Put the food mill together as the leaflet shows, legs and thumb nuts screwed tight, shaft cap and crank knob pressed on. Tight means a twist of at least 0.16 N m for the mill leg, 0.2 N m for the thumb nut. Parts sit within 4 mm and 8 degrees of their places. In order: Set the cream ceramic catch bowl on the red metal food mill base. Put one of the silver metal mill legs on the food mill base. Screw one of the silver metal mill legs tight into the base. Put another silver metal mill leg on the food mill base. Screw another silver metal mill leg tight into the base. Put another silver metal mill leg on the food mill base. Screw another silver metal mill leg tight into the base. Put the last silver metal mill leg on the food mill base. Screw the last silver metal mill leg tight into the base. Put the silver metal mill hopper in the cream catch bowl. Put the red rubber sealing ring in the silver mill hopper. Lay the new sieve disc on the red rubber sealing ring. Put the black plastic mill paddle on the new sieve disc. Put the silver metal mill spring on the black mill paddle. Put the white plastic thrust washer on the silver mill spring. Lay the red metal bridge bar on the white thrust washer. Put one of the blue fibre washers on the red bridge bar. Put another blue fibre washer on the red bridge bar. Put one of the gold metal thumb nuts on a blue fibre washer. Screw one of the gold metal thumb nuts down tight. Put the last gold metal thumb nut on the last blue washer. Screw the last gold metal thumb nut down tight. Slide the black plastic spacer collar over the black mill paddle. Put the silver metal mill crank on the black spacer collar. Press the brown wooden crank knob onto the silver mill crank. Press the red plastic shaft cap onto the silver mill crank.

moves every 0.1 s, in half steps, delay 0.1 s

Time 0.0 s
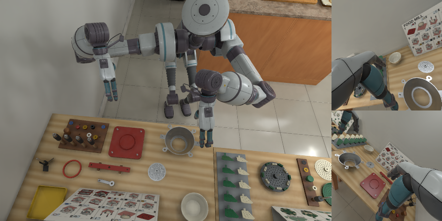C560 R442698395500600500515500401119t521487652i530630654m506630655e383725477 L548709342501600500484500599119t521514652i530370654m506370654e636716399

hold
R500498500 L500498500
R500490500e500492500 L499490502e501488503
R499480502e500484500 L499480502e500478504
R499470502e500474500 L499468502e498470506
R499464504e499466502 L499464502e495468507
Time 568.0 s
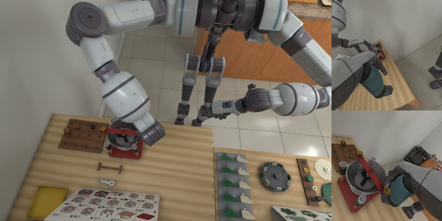C560 R477732349500600500461500592028t521533653i534582655m509583655e437613395 L573723368499600501599501488023t521472653i522412654m509446593e710678380

R501500496500498500500t500503500i500497500m500498500
R501500496500504500500t500505500i500494500m500495500
R501500496500546500500t500505500i500494500m500495500
R500500500499594502500t500501500i500498500m500499500
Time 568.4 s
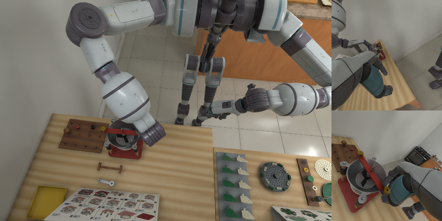C560 R477732349500600500463500593021t521537653i534579655m509580655e437614395 L573723368499600501599501488023t521472653i522412654m509446593e710678380

R497500501500622500500t500504499i499497499m500498499
R497500501501628498500t501509497i499494498m500496498
R497500501501628498500t502514496i499492497m500494497
R499498502501630498500i499494498
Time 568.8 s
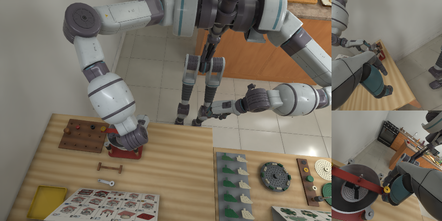C560 R476732349499600500542501591017t521539653i534577655m509579654e427619406 L573723367499600501599501488023t521472653i522412654m509446593e710678380

R499498502501630498500i499494498m499493498e434514610
R499498504499628497500t502512497
R499496504498626499500
R499498504498624499500
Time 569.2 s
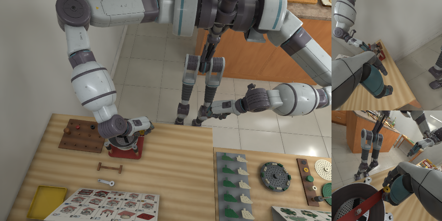C560 R476732349499600500597501525016t521540653i534576654m508577654e414621428 L573723367499600501599502488023t521472653i522412654m509446593e710678380

R501496503499610497500
R502496501497594497500e483478577
R503498499498584499500
R503498499497572501500
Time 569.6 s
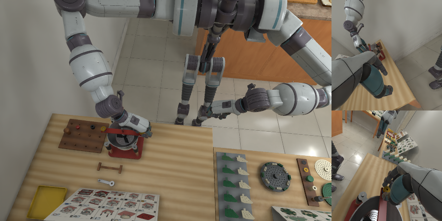C560 R476732350500600501589500454016t521541653i534577654m508577654e411616443 L573723368499600501599501488023t521472653i522412654m509446593e710677381

R502500501498556499500
R503498499498544499500
R503498499500540500500t502510497m500496498
R503498499499540502500
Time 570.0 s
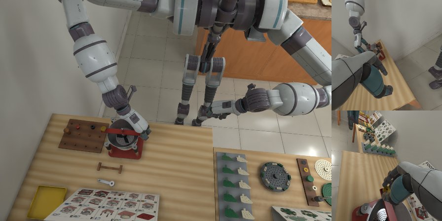C560 R477732350501600500565499424015t521540653i534576654m508576654e420597436 L573723368499600501599501488023t521472653i522412654m509446593e710677381

R503500499499540502500i498495499
R500500500499532502500t501505499i499498500m500498500e585422426
R498500499501520503500t500501500i500501500m500500501
R498500499499498502500t501500500m500501500
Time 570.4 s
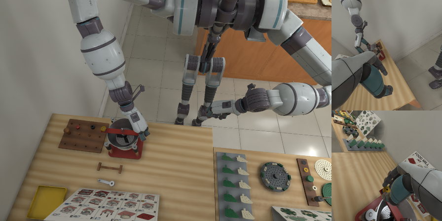C560 R477732350501600500544499410016t520539653i534576655m508576654e435581422 L573724367499600501599501488023t521472653i522412654m509446593e710678380

R498498499500474500500t501500500i500501500m500501500
R497500501500460500500t500500499i500501500m500502500
R496500500500456500500t500500499i500502500m500502500e399616594
R498498499500454500500t500498500i500504500m500504500e418612580
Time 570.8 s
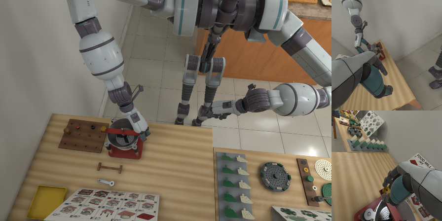C560 R477732350500600500559500419020t521537653i534578655m508578654e422594434 L573723368499600501599501488023t521472653i522412654m509446593e710678380

R500500500501454498500e436608561
R503498497501442498500m500501500e448610540
R501498498501428498500t500499500e464608516 Le499500502
R497500501501416498500t500499500m501500500
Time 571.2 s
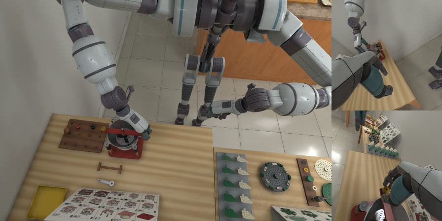C560 R477732349500600500584500445025t521535653i534581655m508581654e411615442 L573723368499600501599501488023t521472653i522412654m509446593e710678380

R496500499499402497500e505548444
R501502498501388498500t500499500m501501500
R503502497501378498500m500501500
R506500496501374498500e558488372
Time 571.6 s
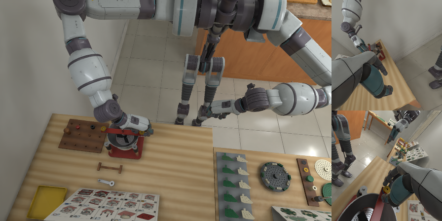C560 R476732350500600499599500512026t521535653i534581655m509582654e414622428 L572724368499600501599501488023t521472653i522412654m509446593e710679380

R503502497502372501500
R505502498501370503500
R504504500501370503500i499501500
R503502499501370503500
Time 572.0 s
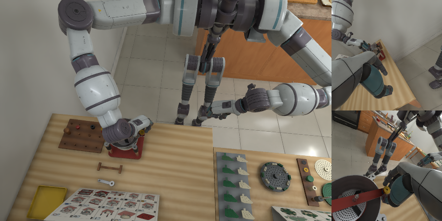C560 R476732349501600498554501584027t521534653i534581655m509582654e427619406 L573724368499600501599501488023t521472653i522412654m509446593e710678380

R503500499501370503500
R502500501501372503500i500499500
R504500501501404503500t501504500i500496500m500496500e532484467
R501500503500452504500i500495500m500495500
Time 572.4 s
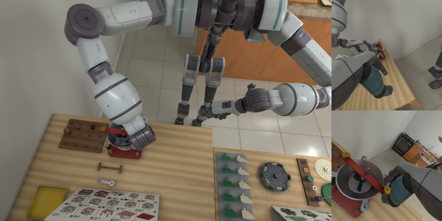C560 R477732349502600499470501596027t521534653i533582655m509582654e436615396 L573723367499600501599501488023t521472653i522412654m509446593e710678380

R499502502501520503500i500495500
R497500501501580503500t500499500i501500500m500501500
R496500499502616501500t500503499i500499499m500499499
R496500500502628501500t501509497i499496498m500497498
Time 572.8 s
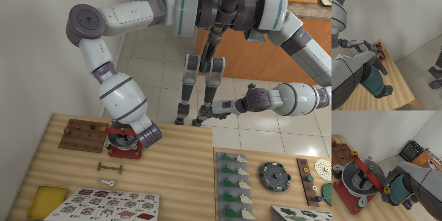C560 R477732349500600500493500600021t521537653i534578655m509579654e432617399 L573723368499600501599501488023t521472653i522412654m509446593e710678380

R497498501500630500500t501513497i499494498m500494498
R499498502500630500500
R499498502499628497500m499493498
R499498504499628497500i499495499
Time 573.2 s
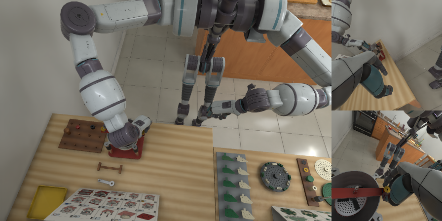C560 R476732349498600500573501568017t521540652i534576654m509578654e420622415 L573723368499600501599501488023t521472653i522412654m509446593e710678380

R499496504499626497500t501511497m500493498
R499496502499622497500e448512628
R500496500499612497500
R502496501498596499500
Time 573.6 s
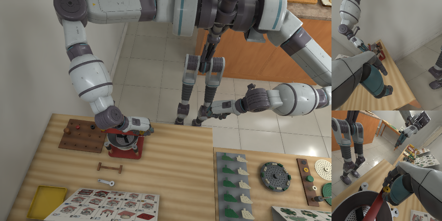C560 R476732350499600501600501490016t521541652i534577654m509578654e410623438 L573723368499600501599501488023t521472653i522412654m509446593e710679380

R502498501496584499500e487478568
R502498501496572499500
R500498500498554499500
R501498498500538500500
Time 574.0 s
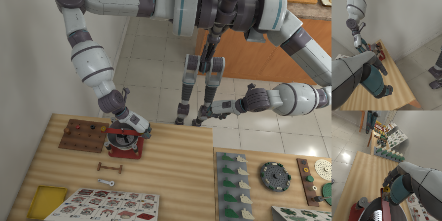C560 R477733350501600500579500439016t521540652i534576654m509578654e410616446 L573723368499600501599501488023t521472653i522412654m509446593e710678380

R501498498499530502500
R501498498499528502500t502508498m499494498e539414461
R501498498499528502500i499496499
R500500500500528500500t501509498i499495499
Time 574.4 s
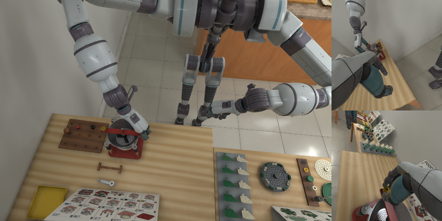C560 R477732350500600500565500424016t522540653i534576654m509577654e418600438 L573723368499600501599501488023t521472653i522412654m509446593e710678380

R500500500500528500500t501508498i499496499m500496498e596386407
R501500498500528500500t501507498i499496499e597406409
R498500499499526502500t501507498
Rt501509498e554458455
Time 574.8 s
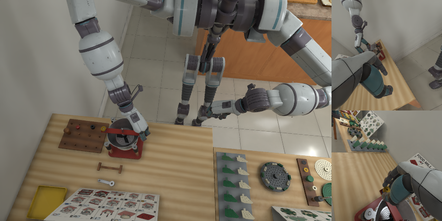C560 R477732350501600500549499413016t521539653i534576654m508576654e435581422 L573723367499600501599501488023t521472653i522412654m509446593e710678380

R498500499501506503500t501511497m500496498
Rt501510498m500496499
R498500499t501511497i499496498
Ri499495498m500495498
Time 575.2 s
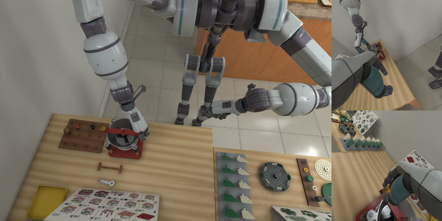C560 R477732350500600500544500410016t522540653i534576654m509577654e439578419 L573723368499600501599501488023t521472653i522412654m509446593e710678380

Rt500505499i499497500m500497499
R499498497500502500500t500499500i500500501m500500499
R501498498500496500500m500501500
R501498498500484500500t500499500i500501500m500501500
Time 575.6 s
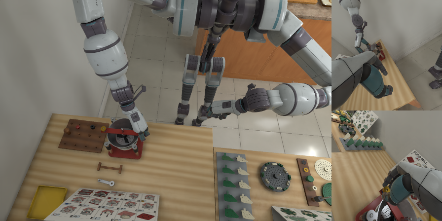C560 R477732350500600500544500410018t522538653i534577655m509577654e439578419 L573723368499600501599501488023t521472653i522412654m509446593e710678380

R500500500500474500500i500501499m500502500
R497500501498470499500t500500499i500502499m500502500
R497500501498468499500t500498499i500504500m500503500e394620601
R496498499501468498500i500503500e409622591
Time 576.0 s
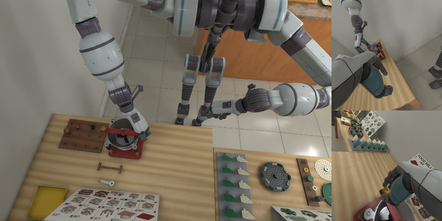C560 R477732349500600499559500419021t522536653i534578654m509579654e422594434 L573723368499600501599501488023t521472653i522412654m509446593e710678380

R500498500501470498500
R501496498501470498500i500501500m500501500
R502502501500464500500i500501500e461590534
R500500500500448500500t500499501m500501501
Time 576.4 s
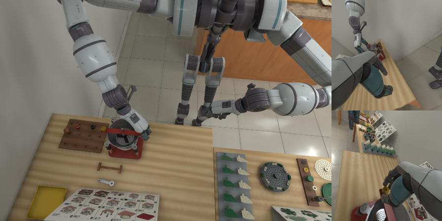C560 R477732350500600500575500433026t522535652i534581654m509581654e411614445 L573723368499600501599501488023t521472653i522412654m509446593e710678380

R500498500499434497500e486572492
R498498499499426497500i500501500
R499500497501412498500
R501502496500396500500
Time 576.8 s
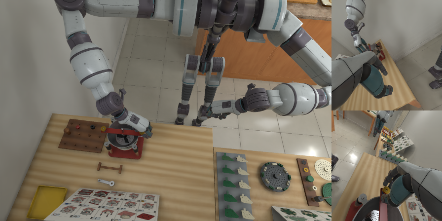C560 R476732350500600499596500473028t522534653i534582654m509582655e410624440 L573723368499600501599501488023t521472653i522412654m509446593e710679380

R504502495503384499500
R506504496502378501500
R506502496502374501500e566478369
R503502497501370503500
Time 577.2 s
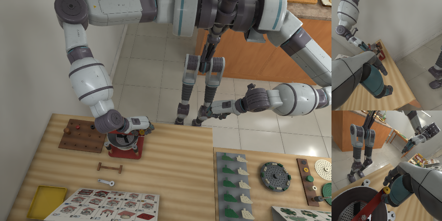C560 R476732349501600498586500551028t522534653i534582654m509582655e419623418 L573723367499600501599501488023t521472653i522412654m509446593e710679380

R503500497501370503500
R504502500501372503500
R504502500500372504500e564470424
R504502500499372504500t500501500m500499500
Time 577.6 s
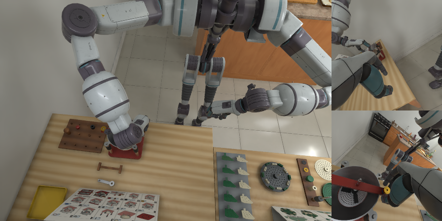C560 R476732349502600499515500599028t522534653i534582654m509582655e431619400 L573723367499600501599501488023t521472653i522412654m509446593e710678380

R503500499499400504500t500504500i500497501m500495500
R502502501500446504500t500506500i500496501m500494500
R500500500500512504500i500495500
R498500499501574503500t500502499i500498499m500498499
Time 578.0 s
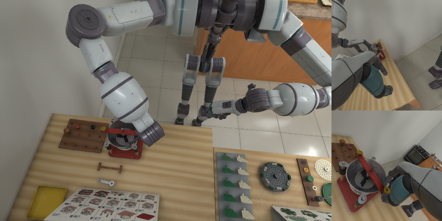C560 R477732349501600500460500592020t522537654i534579655m509577655e435616396 L573723368499600501599501488023t521472653i522412654m509446593e710678380

R496502499502614501500t500506498i499497498m500497498
R496502500502628501500t501511497i499495499m500495498
R497500501500630500500t502513497i499494499m500494498
R497498503500630500500t502512497
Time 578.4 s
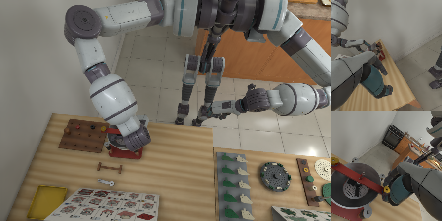C560 R477732349500600500534500594017t521539653i534578655m509577654e427620405 L573723367499600501599501488023t521472653i522412654m509446593e710678380

R497498503500630500500t502512497i499493498m500493497
R499498504501630498500
R499498502499628497500t502511497e440514627
R499498502498624499500i499494498m500494498
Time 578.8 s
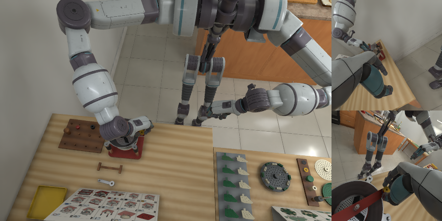C560 R476732349499600501594501534016t521540653i534577655m509576654e414624427 L573723367499600501599502488023t521472653i522412654m509446593e710678380

R499498502498612499500t502510497
R501498503499596497500
R502498501499584497500t502509498
R503498499498576499500
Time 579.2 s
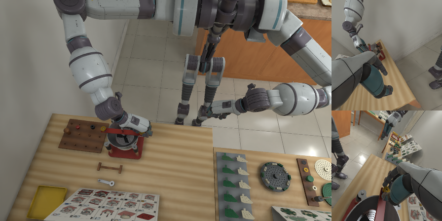C560 R476732350500600501593501462017t521539653i534577654m509576654e409623444 L573723368499600501599502488023t521472653i522412654m509446593e710678381

R503498499497556501500t502510498e508446514
R502498501497538501500
R502498501498526499500
R500498500498524499500t501510497i499496499m499496498
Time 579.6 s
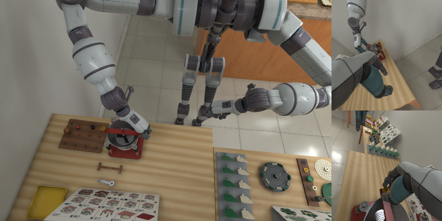C560 R477732350500600500573500432017t522539653i534577654m509575654e411613445 L573723368499600501599501488023t521472653i522412654m509446593e710678380

R501500498500524500500t500507498i499497499m499498499e533426464
R502500501500524500500t500506498i499498499
R504500500500524500500
R503500499500524500500t501508498i499496499
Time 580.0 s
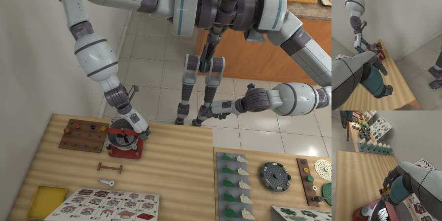C560 R477732350501600500561499421017t521539653i534578654m508576654e420596436 L573723368499600501599501488023t521472653i522412654m509446593e710679380

R501500498501524503500t502511497i499494499m500495498e606392398
R500500500501524503500t502514497
R498500499499520502500t502515496i499494498m500494498
R500502500500512500500t502513497i499495499m500496499
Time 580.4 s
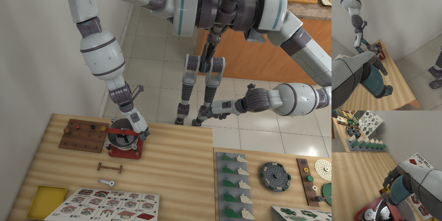C560 R477732350501600500548500412016t522539653i533577655m508575654e437579420 L573723367499600501599501488023t521472653i522412654m509446593e710678380

R498500499
Rt501511497
Rt501509498i500496499m500497499
Rt500506498i500497499m500498499
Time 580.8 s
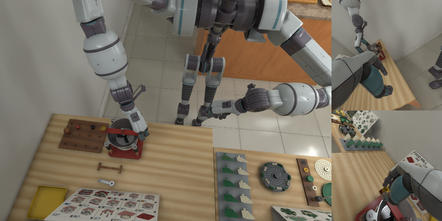C560 R477732350501600500545499410016t522539653i533578655m509575654e439578419 L573723368499600501599501488023t521472653i522412654m509446593e710678380

R501502498499502502500t500502500i500499500m500499500
R503502499t500501500i499500500m500501500e513492488
R503500499500492500500t500500499i499501500e472518523
R502500501501480498500t500500499i500501500m500501500e423556565
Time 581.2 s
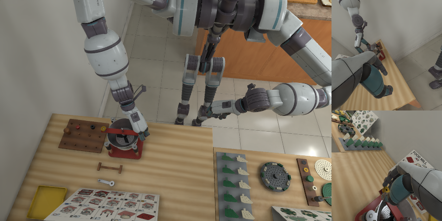C560 R477732349500600499544499410019t522537654i533578655m508576655e439579419 L573723368499600501599501488023t521472653i522412654m509446593e710678380

R497500501501470498500i500502500m500501500
R497500501500466500500t501500500i500503500m500503500e390612601
R496498499500466500500t501497500i500504500m500505500e407614590
R501498498500466500500m500505500
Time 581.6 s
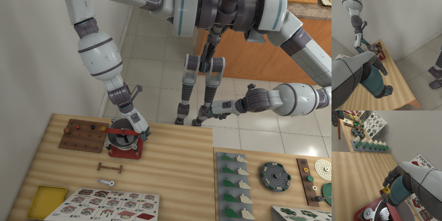C560 R477732349500600500561500421022t522536653i533580655m509578655e419597436 L572723368499600501599501488023t521472653i522412654m509446593e710678380

R503500499501466498500t500498500e444600556
R501496498499462497500
R498498499499446497500t499500500e466598526 Le499498502
R497504503501432498500
